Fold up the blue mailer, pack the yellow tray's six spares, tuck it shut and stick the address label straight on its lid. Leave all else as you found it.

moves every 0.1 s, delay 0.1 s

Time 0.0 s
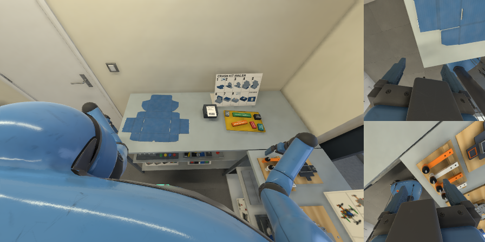C555 R646692309500600500592500460094e589643254 L372692360500600500592500460094e423643300 E523555

hold
B502501503
B507503512
B513506525
B519509536
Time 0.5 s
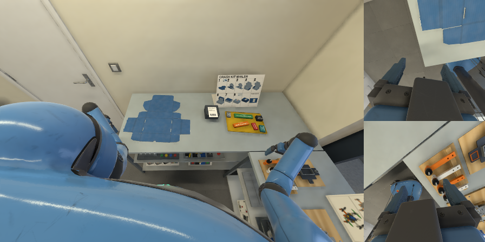C555 R646692310500600500592500460094e589643255 L372692361500600500592500460094e423643301 E523555

B524512545
B528514552
B531515557
B532516559
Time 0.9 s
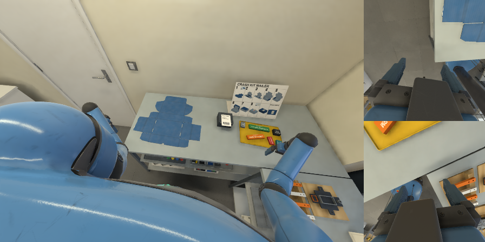C555 R646692309500600500592500460094e589643253 L372692360500600500592500460094e423643299 E523555

B531516559
B529515555
B526513550
B522511542
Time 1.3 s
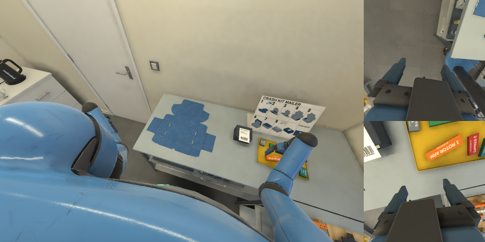C555 R646692309500600500592500460094e589643253 L372693360500600500592500460094e423643299 E523555

B517508532
B511505520
hold
hold
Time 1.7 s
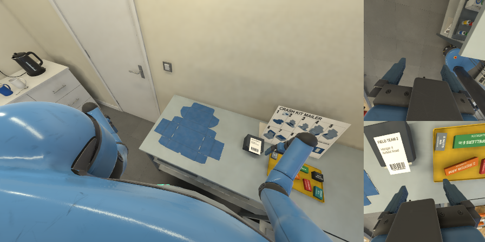C555 R646692309500600499592499460094e590643252 L372693360500600500592500460094e424643298 E523555

hold
hold
hold
hold
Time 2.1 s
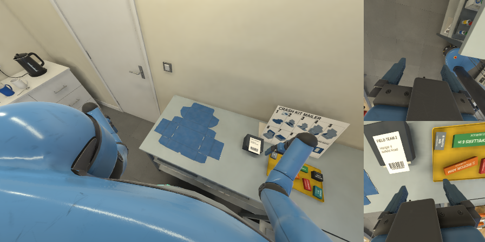C555 R646692310500600500592500460094e589643254 L372692361500600500592500460094e423643300 E523555

E498500
E481503
E453506
E427509
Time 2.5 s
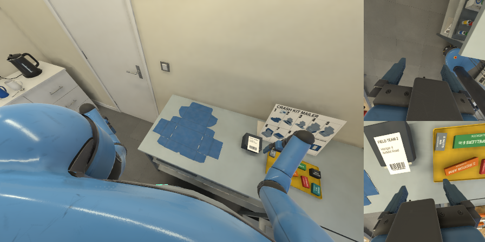C556 R640692320500600500594500467094e587643260 L363692351500600500594500467094e419643294 E519556

E418510
R500500500 L500500500 E432509
hold
hold
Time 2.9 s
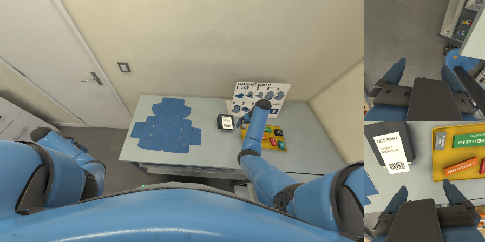C558 R607691358500600500600500497094e574642285 L333691305500600500600500497094e403642267 E501558

hold
hold
hold
hold
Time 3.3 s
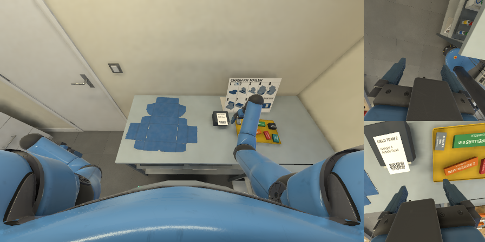C558 R604691360500600500600500499094e573642287 L332691301500600500600500499094e402642265 E500558

hold
R494499499501500500500 L502500502
R486499498502500500500 L506500505
R476498497503500500500 L512501508501500500500
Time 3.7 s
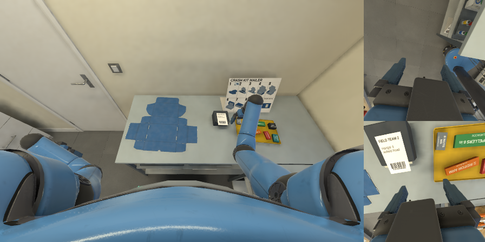C558 R601691360500600501600500499094e571643285 L333691302500600500600500499094e403642265 E500558

R467497496505500500500 L516501511502500500500
R460497496506500500500 L518501514
R457497496506500500500 L519501515501500500500
R457498496506500500500 L519502515502500500500
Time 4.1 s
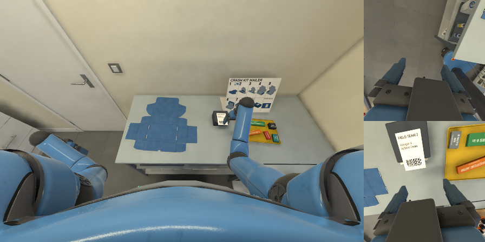C558 R584690358501600510600499499094e563649277 L341692308500600502600500499094e408645266 E500558

R457499496506500500500 L519502515
R458499496506500501500 L520502515502500500500
R458498496506500501500 L521503515
R459498496506500500500 L520502516
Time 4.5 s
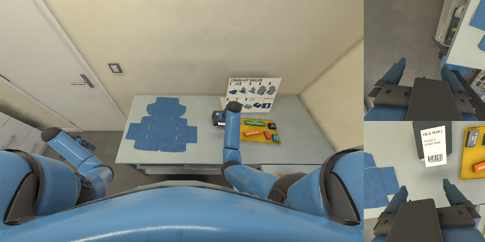C558 R565689357501598519600500499094e557652269 L350693315500600504600500499094e414647266 E500558

R460498497506500500500 L519502516502500500500
R459500498506500501500 L519502515
R458501499506500501500 L519501515502500499500
R457503499505500500500 L519502515
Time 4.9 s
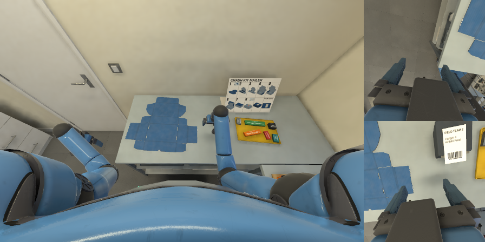C558 R547689356501596528600499498094e552654263 L358694322500600507600500499094e418649267 E500558

R457504499505500500500 L519502515501500500500
R457506500505500500500 L519502515502500500500
R457507501506500501500 L519502515502500500500
R458507502506500501500 L520501516502500500500
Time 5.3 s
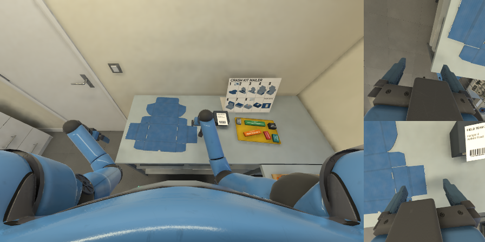C558 R528691356502593536600499498094e549654260 L367695328500600509600500499094e422650267 E500558

R459508503505500500500 L520501516
R459510505504500500500 L519501515502501500500
R459512506504501501500 L519501515
R460513506504501501500 L519501515501500499500
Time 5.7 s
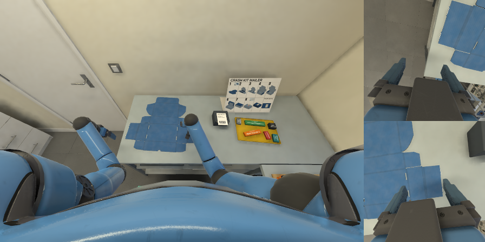C558 R510696358502591542600499497094e543653263 L375695335500599511600500498094e425651268 E500558

R460512505504501500500 L519502515502500499500
R460512505505500500500 L519502515502500500500
R461512504505500500500 L519501514502500500500
R461512504504501501500 L520501514
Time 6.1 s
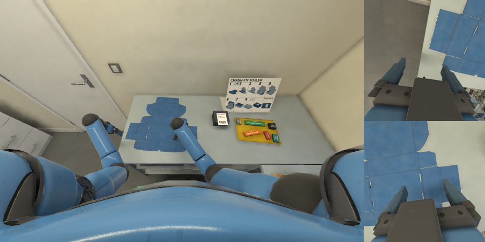C558 R492702361503588548600499495094e536651267 L384696342500599514600500499094e428651269 E500558

R460512505504501501500 L520501514501500500500
R459513505504500500500 L519501515502500500500
R459513504504500500500 L518502515
R461512504504501500500 L518503514502500500500
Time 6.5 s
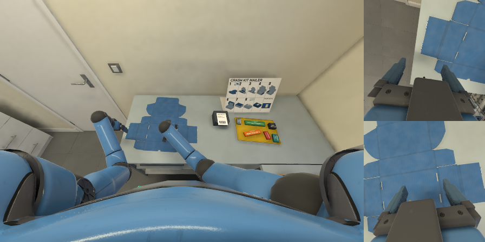C558 R474708363504585553600499494094e525646273 L392697348500599515600500499094e431651270 E500558

R464512505504501500500 L517502513
R473509504503500500500 L513501510
R484506501 L508499507
R493503500
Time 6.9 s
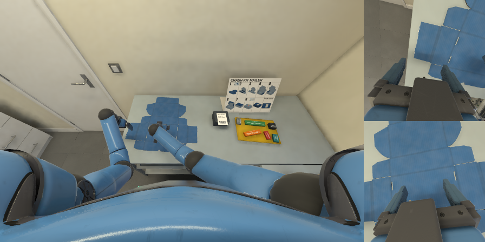C558 R462712365505582557600499493094e515638279 L398698353500599517600500499094e433651271 E500558

R499500500500500501500
hold
hold
R500500500
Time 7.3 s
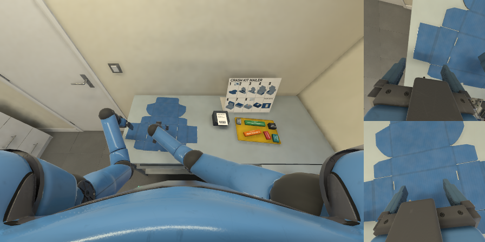C558 R461712365504582557600500493094e514638279 L398697353500599517600500499094e432651272 E500558

L500500500
R500502500
R500505500
R501509499
R502515497
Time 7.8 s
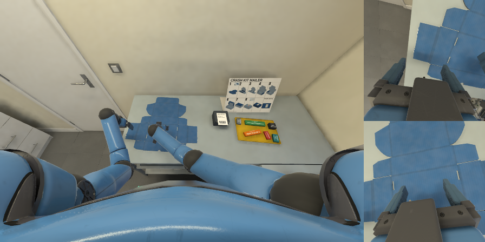C558 R461714365504582557600500493094e513637280 L398698353500599517600500499094e432651272 E500558

R503519497
R503520497
R503517498500501500500
R501512499
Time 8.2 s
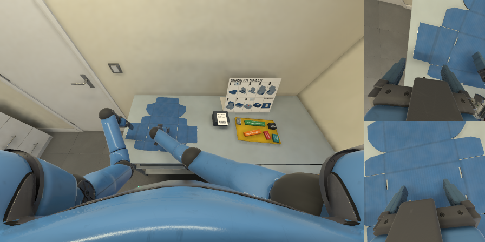C558 R463722364504582557600500493094e510634283 L398698353500599517600500499094e432651272 E500558

R500507499
R500503499
R500502499
R500504499
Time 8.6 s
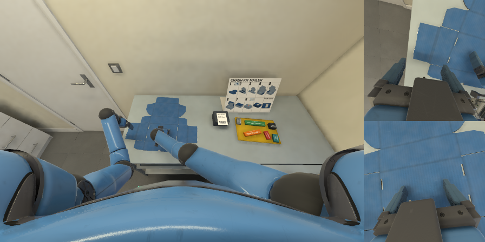C558 R463725363504582557600500492094e508631285 L398698353500599517600500499094e432651271 E500558

R501504500
R501503499e491486509 L500500500
R501503499e492488508
R500501499
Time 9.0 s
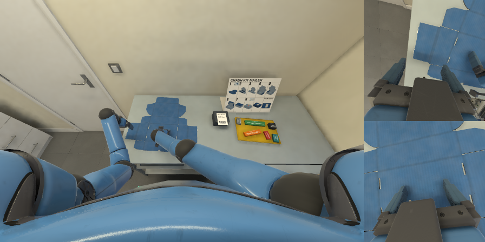C558 R463727363504582557600500492094e504625289 L398698353500599517600500499094e432651272 E500558

Re499498501
hold
hold
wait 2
R503501499e512516490 L504500501
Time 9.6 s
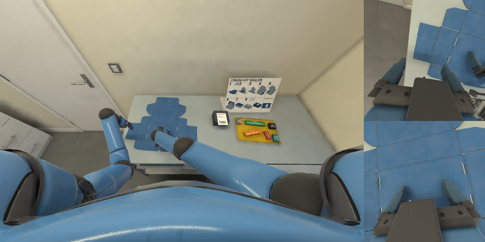C558 R463727363504582557600500492094e503625289 L398697353500599517600500499094e432651272 E500558

R505501496 L508500503501500499496
R511502492500499500500 L513500506
R515502489 L518500509500500499492
R517502488 L521501511500500499500
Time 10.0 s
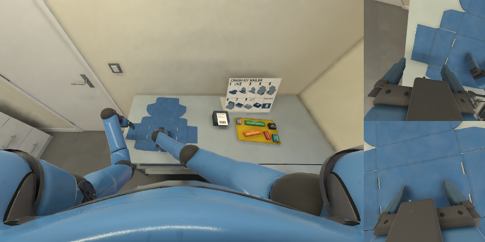C558 R466727361504582557600500493094e515638279 L403698355501598518600499499094e434651272 E500558

R518502488 L522501511501500499489
R518502488500499500500 L521501512
R517501487 L521501512500500499497
R517501487 L521501511
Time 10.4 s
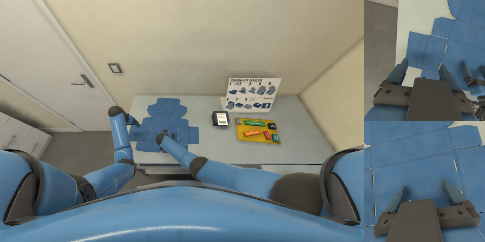C558 R473727356503582557600500494094e524647271 L412699360502598518600498499079e436650274 E500558

R517501488 L522501510501500499496
R517501489500499500500 L522501510501500498500
R517501489 L522500509500500498497
R517501489 L522500510
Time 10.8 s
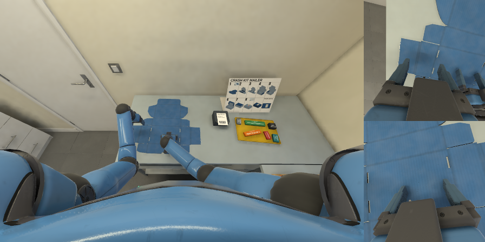C558 R480727351503582557600500495094e532651263 L422699365504598519600496499072e438650277 E500558

R517500489 L522501511501500499496
R517500488500499500500 L522501511
R517500489 L522501510501500499497
R517500488 L521501510500500498500
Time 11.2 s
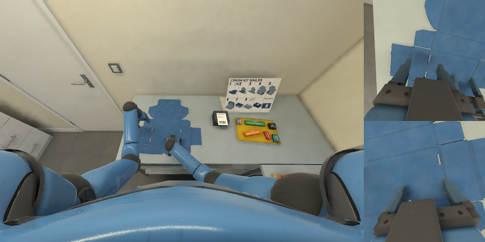C558 R487727345502582557600500496094e540654256 L432700369505598519600495499065e441649279 E500558

R516500488 L521501510500500498496
R515501489500499500500 L522501510
R515501490 L522500511501500499497
R516501489 L522501511
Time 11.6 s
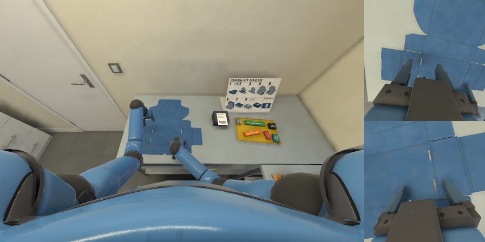C558 R494727340501582557600500497094e546656250 L441700374507598519600493499058e443647283 E500558

R517501488 L522501511501500499496
R517500488500499500500 L522501511
R516500488 L522500510500500498497
R515500490 L521499510
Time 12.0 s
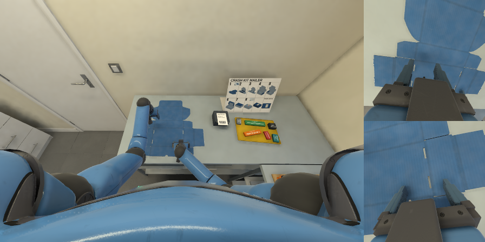C558 R501727335501582557600500498094e552656244 L451701379509598520600492499051e446645287 E500558

R513500491 L519500509
R510500493 L514501507501500499500
R507500496 L508500505
R503500498 L503500501
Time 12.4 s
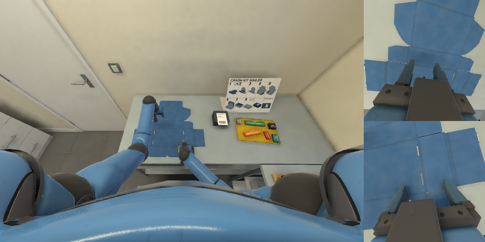C558 R506727332501582557600500498094e556656240 L458701382510597521599490499051e448643290 E500558

L501500500500500500503
hold
hold
L500499500500500500496
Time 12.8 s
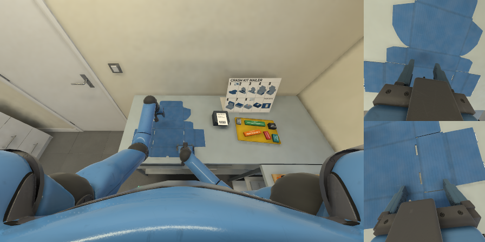C558 R507727331501582557600500498094e556656239 L459701382510597521599490499054e449643290 E500558

hold
hold
L500500499500500500506
hold
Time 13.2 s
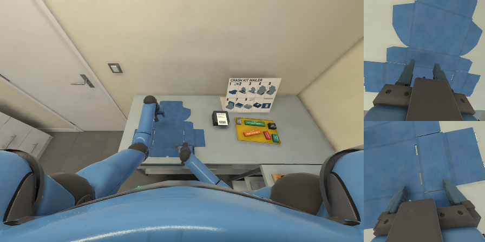C558 R507727331501582557600500498094e556656239 L459701382510597521599490499050e448643290 E500558

L500500500
hold
R501500499
R503500498
R506500496
R509500494
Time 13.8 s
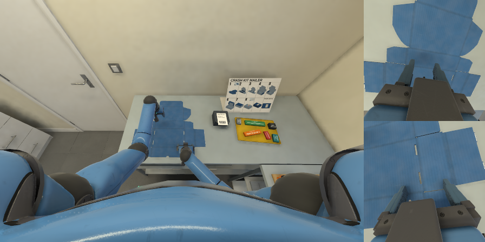C558 R508727331501582557600500498094e557656238 L459701382510597521599490499050e449643290 E500558

R511501492
R512501491
R513501491
R512501492
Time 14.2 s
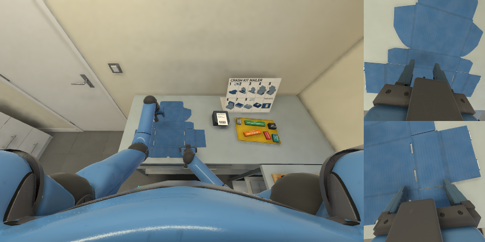C558 R513727327501582557600500499094e560656234 L459701382510597521599490499050e449643290 E500558

R512501492
R512501492
R512501493
R513501493
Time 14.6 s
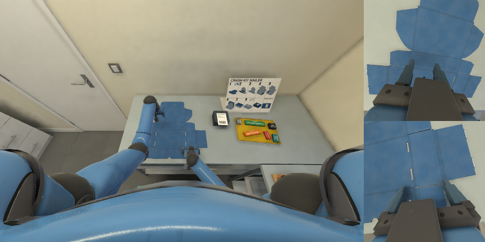C558 R518727324501582557600500498094e563655229 L459701382510597521599490499050e449643290 E500558

R513501492
R513501491
R512501491
R513501491
